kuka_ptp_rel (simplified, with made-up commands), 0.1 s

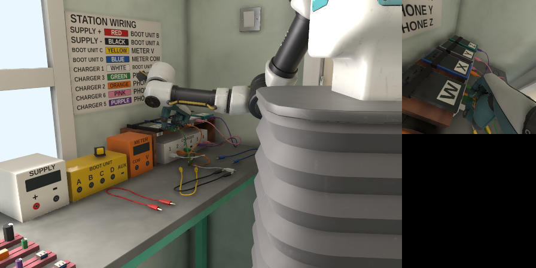R joints 12 32 82 -8 -100 119, 390 -566 113, 23 -14 -96, -55 -83 -1, 1, tips 16 35 106, 18 58 109, 7 45 64, -10 43 56, -22 41 51. Torso joints 434. Base. Camera 199 522 361, 8 -97 -23, -100 -8 0

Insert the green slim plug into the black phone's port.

PTP_REL {A1 1.11, A2 -0.50, A3 -1.48, A4 -0.87, A5 0.08, A6 -0.07}
GRIP(0.0)
SET_index({index_x 0.0, index_y -0.9, index_z -0.4})
SET_little({little_x -0.4, little_y 1.1, little_z -0.2})
